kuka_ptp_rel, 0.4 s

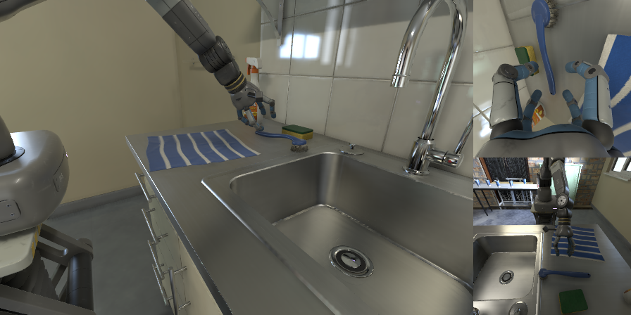R joints -13 53 77 -43 15 -78, 625 93 998, 64 -4 -77, -48 76 -44, 58, tips 0 -36 123, 35 0 123, 0 35 123, -35 0 123. Torso joints 312. Camera 198 -447 1150, 49 79 -38, 85 -53 0

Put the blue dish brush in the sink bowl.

PTP_REL {A1 1.32, A2 2.49, A3 -2.39, A4 -3.68, A5 -2.25, A6 0.67}
GRIP(59.7)
